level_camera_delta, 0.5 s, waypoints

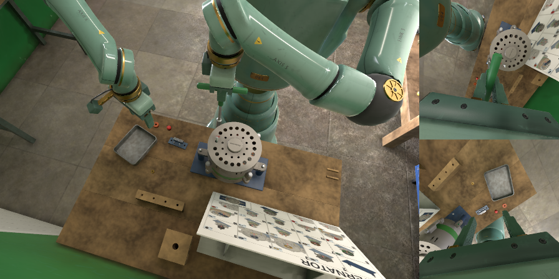R -192 592 337, 0 100 0, -76 0 65, 58. L 32 478 340, 0 100 0, -14 0 -99, 14. Base. Camera 1574, 0 91 41, 100 0 0

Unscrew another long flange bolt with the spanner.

R500500500 L500501500500396500486 B500500500
